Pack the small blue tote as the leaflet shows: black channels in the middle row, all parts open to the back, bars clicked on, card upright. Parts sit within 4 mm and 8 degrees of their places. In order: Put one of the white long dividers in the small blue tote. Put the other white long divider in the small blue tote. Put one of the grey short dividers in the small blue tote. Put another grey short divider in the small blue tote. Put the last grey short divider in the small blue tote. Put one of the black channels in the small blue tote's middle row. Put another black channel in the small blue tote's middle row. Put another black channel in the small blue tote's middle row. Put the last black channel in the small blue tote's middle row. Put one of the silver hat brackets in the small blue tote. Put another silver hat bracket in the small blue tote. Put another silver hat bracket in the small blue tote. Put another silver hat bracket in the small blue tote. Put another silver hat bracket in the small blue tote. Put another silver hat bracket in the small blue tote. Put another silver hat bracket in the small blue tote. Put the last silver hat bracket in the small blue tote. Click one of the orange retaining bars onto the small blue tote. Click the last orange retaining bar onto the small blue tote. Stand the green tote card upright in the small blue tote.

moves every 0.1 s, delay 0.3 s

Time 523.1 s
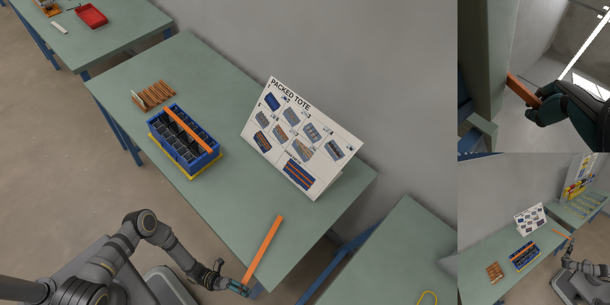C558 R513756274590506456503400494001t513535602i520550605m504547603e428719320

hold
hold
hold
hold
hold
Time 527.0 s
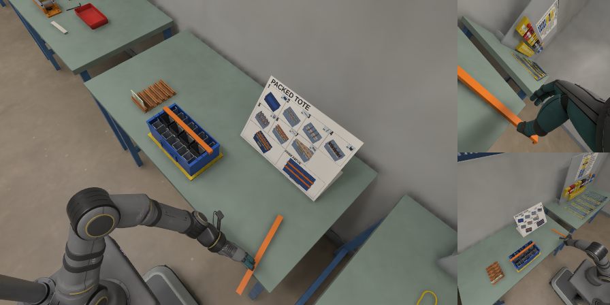C558 R511738297531594486576467444045t513510604i518569605m504568605e428642302

R525511511507497513500
R521510509506498510500
R517508508505498508500
R512506506504499506500
R507504504
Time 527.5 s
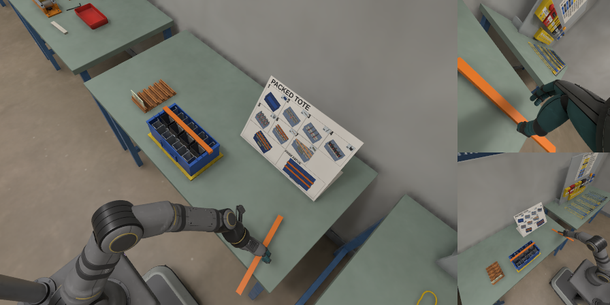C558 R523741304508600499583492445045t513510604i518569605m504568605e441645296

R504502502501500502500
hold
hold
R500500499
hold
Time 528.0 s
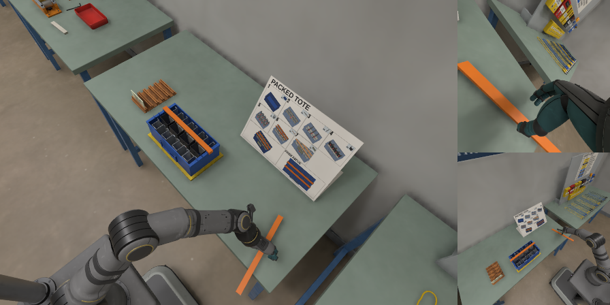C558 R528744307500600504584502445045t513510604i518569605m504568605e448648293

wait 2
R500501500t500506500i500495500m500495500
R499503500
R499505500i500495500m500495500
R499506501i500499500m500499500
R499506501t500499500m500499500
R500507501t500503500i500498500m500499500
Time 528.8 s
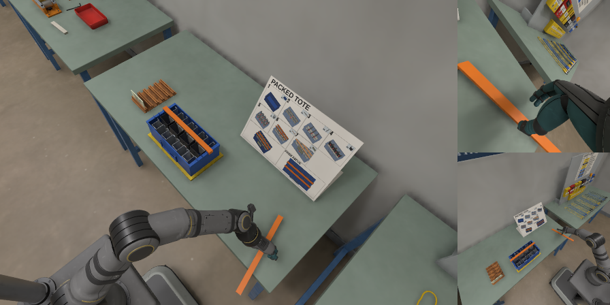C558 R528745307499600504584503446038t513514604i518565605m504565605e448648293

R500507501t500499500i499500500
R500507501t500503500i500498500
R500507500t499500500i500499500
R500507500t500501500e499505506
R500507500t500499500e499505506
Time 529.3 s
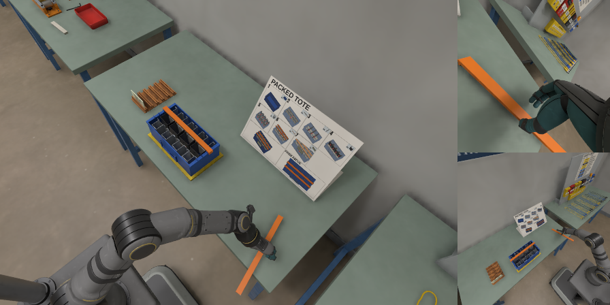C558 R527747307499600504584503446034t513516604i518563605m504563605e449650294

R500507501
R500506500
R500506500
R500505500
hold
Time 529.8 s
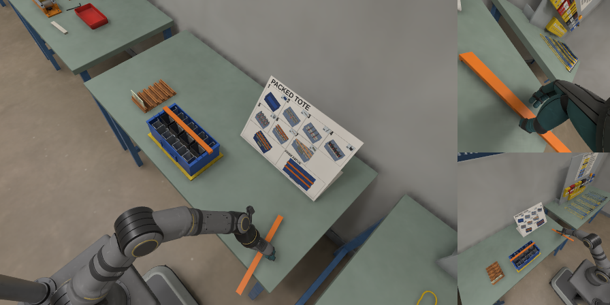C558 R527751307499600504584503446033t512517604i518562605m504562605e449652296

hold
R500500499
hold
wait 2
R500500500499500499500
R500501500
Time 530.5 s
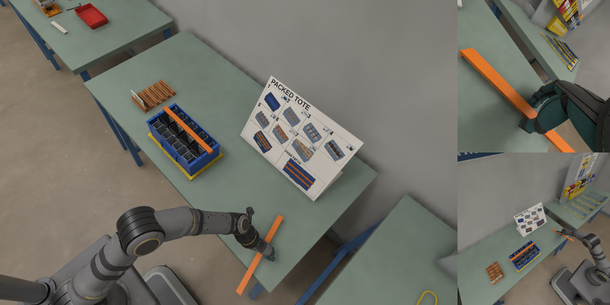C558 R527753307500600504584503446033t512516604i518562605m504562605e449653296

R500502500499499498500
R500502499499500499500
R500502500499500499500
R500500500500500500500
hold
hold
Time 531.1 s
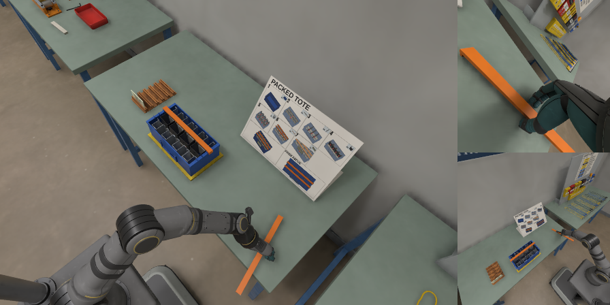C558 R527753307501600503584500446033t512516604i518562605m504562605e449653298

hold
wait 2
R500500500499500499500t500502500i500499500m499499500
R500500500499500498500t500505500i500496500m500496500
Rm500495500
R500500500t500505500i500496500
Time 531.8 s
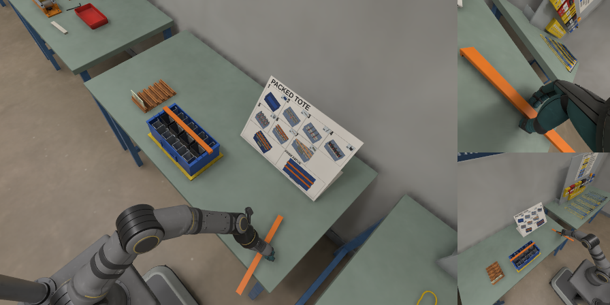C558 R527753307501600503584500446033t512516604i518562605m504562605e449653298

Rt500504500i500496500m500495500
Rt500504500i500496500m500495500
Rt500505500i500496500m500495500
Ri500496500m500495500
Rt500500499i500496500m500501500
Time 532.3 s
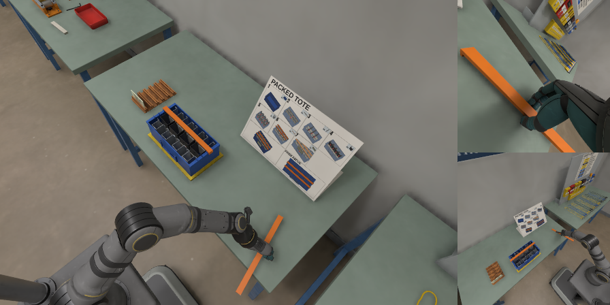C558 R527753307503600502584498446024t513521604i518558605m504557605e448654299

Rt500502499i500499500m500499499
Rt501510498i500496499m500497499
Rt502518495i499491497m500494498
Rt502523492i499487495m500492497
hold
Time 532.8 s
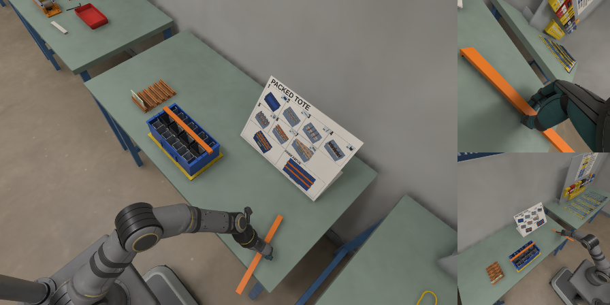C558 R527753307503600502584498446018t513523605i518553605m503553605e448654299

Rm501491497
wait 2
R501497500
R501494500
R502488500
R501482500
